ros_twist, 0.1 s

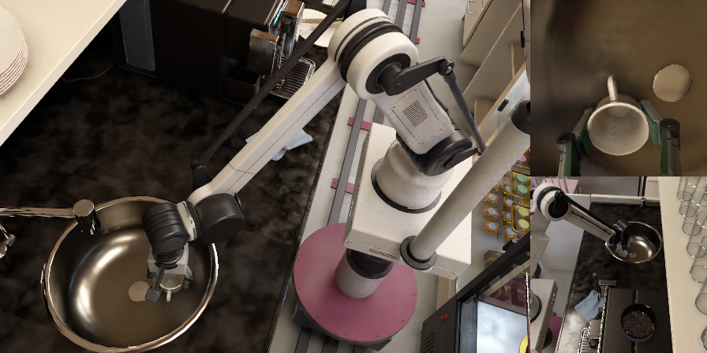R 522 435 809, 0 0 -100, 97 24 0, 51. Base. Camera 307 820 1842, 7 -59 -81, -96 -27 11

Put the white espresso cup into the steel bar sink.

twist: {linear: {x: 0.000, y: 0.000, z: 0.000}, angular: {x: 0.00, y: 0.00, z: 0.00}}
gripper: {position: 0.078}
cmd_vel: {linear: {x: 0.000, y: 0.000}, angular: {z: 0.00}}
